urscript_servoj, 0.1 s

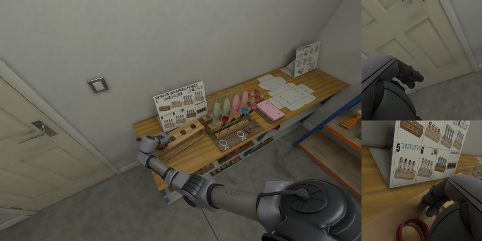R joints 31 -8 48 -46 -75 92, 597 -295 143, 5 -1 -100, 22 -97 2, 67, tips 15 6 125, 24 87 125, 5 87 125, -11 40 66, -27 38 60. L joints 0 22 116 18 -78 10, 476 359 253, 0 0 -100, -100 0 0, 96, tips 15 12 123, 26 -105 124, 5 -106 125, -16 -106 122, -40 -102 103. Torso joints 597. Base. Head -48 52. Camera 210 -56 944, 41 -46 -79, -74 -67 0
servoj([0.5399, -0.1341, 0.8394, -0.7997, -1.3059, 1.6120]) # right
rq_move(78) # right
set_thumb([0.015, 0.006, 0.125]) # right
set_index([0.024, 0.087, 0.125]) # right
set_middle([0.005, 0.087, 0.125]) # right
set_ring([-0.011, 0.040, 0.066]) # right
set_little([-0.027, 0.038, 0.060]) # right
servoj([0.0060, 0.3851, 2.0202, 0.3136, -1.3544, 0.1680]) # left
rq_move(0) # left
set_thumb([0.015, 0.012, 0.123]) # left
set_index([0.026, -0.105, 0.124]) # left
set_middle([0.005, -0.106, 0.125]) # left
set_ring([-0.016, -0.106, 0.122]) # left
set_little([-0.040, -0.102, 0.103]) # left
set_torso([0.597])
set_base([0.000, 0.000, 0.0000])
set_head([-0.8392, 0.9084])

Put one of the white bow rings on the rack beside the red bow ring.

servoj([0.5281, -0.1365, 0.9093, -0.7920, -1.3482, 1.5680]) # right
set_thumb([0.015, 0.006, 0.124]) # right
set_ring([-0.012, 0.040, 0.065]) # right
set_little([-0.027, 0.037, 0.059]) # right
set_base([0.000, 0.000, 0.0002])
